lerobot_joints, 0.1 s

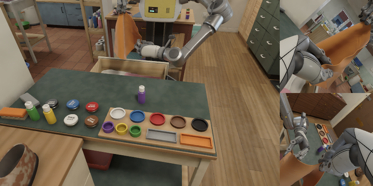R joints 74 69 -37 108 -92 78 -165, 566 -167 1133, 12 -1 -99, 75 66 8, 0, tips 17 42 136, 25 54 136, 6 53 136, -11 52 131. L joints 83 34 -113 76 31 66 133, 555 -75 967, -87 -49 -4, -49 87 -1, 0, tips 18 -45 134, 25 -59 136, 6 -57 134, -11 -53 131. Torso joints 650. Base. Camera 1506 62 1376, -77 -11 -63, -15 99 0
{"right_j1.pos": 74.0, "right_j2.pos": 68.5, "right_j3.pos": -37.5, "right_j4.pos": 108.4, "right_j5.pos": -92.4, "right_j6.pos": 77.8, "right_j7.pos": -165.4, "right_grip.pos": 0, "right_thumb_x.pos": 16.9, "right_thumb_y.pos": 41.6, "right_thumb_z.pos": 135.5, "right_index_x.pos": 25.5, "right_index_y.pos": 53.5, "right_index_z.pos": 135.5, "right_middle_x.pos": 6.3, "right_middle_y.pos": 52.6, "right_middle_z.pos": 136.3, "right_ring_x.pos": -10.9, "right_ring_y.pos": 51.7, "right_ring_z.pos": 130.9, "left_j1.pos": 83.2, "left_j2.pos": 33.7, "left_j3.pos": -113.4, "left_j4.pos": 75.8, "left_j5.pos": 30.5, "left_j6.pos": 66.1, "left_j7.pos": 133.3, "left_grip.pos": 0, "left_thumb_x.pos": 17.6, "left_thumb_y.pos": -44.6, "left_thumb_z.pos": 133.5, "left_index_x.pos": 25.1, "left_index_y.pos": -58.6, "left_index_z.pos": 135.7, "left_middle_x.pos": 6.5, "left_middle_y.pos": -56.8, "left_middle_z.pos": 134.1, "left_ring_x.pos": -11.2, "left_ring_y.pos": -52.6, "left_ring_z.pos": 131.4, "t1.pos": 649.9, "forward.pos": 0.0, "left.pos": 0.0, "turn_left.pos": 0.0}

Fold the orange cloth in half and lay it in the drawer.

{"right_j1.pos": 73.1, "right_j2.pos": 69.5, "right_j3.pos": -37.4, "right_j4.pos": 108.9, "right_j5.pos": -92.4, "right_j6.pos": 77.8, "right_j7.pos": -161.6, "right_grip.pos": 0, "right_thumb_x.pos": 19.0, "right_thumb_y.pos": 59.0, "right_thumb_z.pos": 129.7, "right_index_x.pos": 23.4, "right_index_y.pos": 44.2, "right_index_z.pos": 132.1, "right_middle_x.pos": 6.2, "right_middle_y.pos": 47.9, "right_middle_z.pos": 133.5, "right_ring_x.pos": -10.9, "right_ring_y.pos": 52.0, "right_ring_z.pos": 131.3, "left_j1.pos": 84.2, "left_j2.pos": 38.7, "left_j3.pos": -112.2, "left_j4.pos": 82.9, "left_j5.pos": 30.4, "left_j6.pos": 57.3, "left_j7.pos": 130.5, "left_grip.pos": 0, "left_thumb_x.pos": 18.7, "left_thumb_y.pos": -53.9, "left_thumb_z.pos": 130.3, "left_index_x.pos": 23.4, "left_index_y.pos": -50.3, "left_index_z.pos": 132.6, "left_middle_x.pos": 6.5, "left_middle_y.pos": -55.5, "left_middle_z.pos": 133.5, "left_ring_x.pos": -11.2, "left_ring_y.pos": -52.6, "left_ring_z.pos": 131.4, "t1.pos": 649.9, "forward.pos": 0.0, "left.pos": 0.1, "turn_left.pos": 0.0}
